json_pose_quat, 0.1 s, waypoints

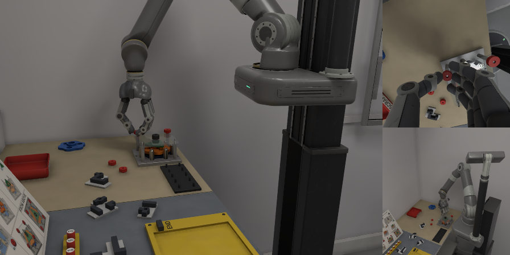R 482 -195 98, 0 0 -100, -97 25 0, 19, tips 0 -20 175, 30 14 176, 0 23 179, -30 13 176. Base. Camera 500 1081 467, -16 -95 -28, -99 16 2
{"arm": {"position": [0.482, -0.195, 0.098], "rotation": [0.001, 0.613, -0.790, 0.000], "gripper": 0.019, "thumb": [0.000, -0.020, 0.175], "index": [0.030, 0.014, 0.176], "middle": [0.000, 0.023, 0.179], "ring": [-0.030, 0.013, 0.176]}, "base": [0.000, 0.000, 0.000]}

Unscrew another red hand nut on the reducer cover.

{"arm": {"position": [0.481, -0.196, 0.097], "rotation": [0.001, 0.591, -0.807, 0.000], "gripper": 0.004, "thumb": [0.000, -0.019, 0.174], "index": [0.030, 0.015, 0.176], "middle": [0.000, 0.021, 0.178]}}
